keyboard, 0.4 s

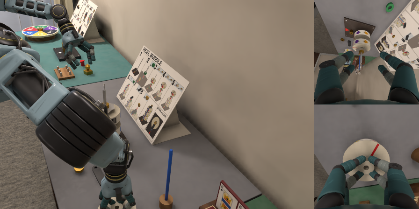R -84 718 552, 0 100 0, 97 0 26, 4, tips 20 -9 128, 19 11 129, -19 13 130, -19 -13 130. L -280 492 1085, 48 73 -48, 71 0 70, 58, tips 18 37 131, 19 -37 131, -19 -37 131, -19 37 131. Base. Camera 768, 3 53 85, 100 -5 0

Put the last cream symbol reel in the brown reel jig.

R> r3 x4 index 0 -1 -1
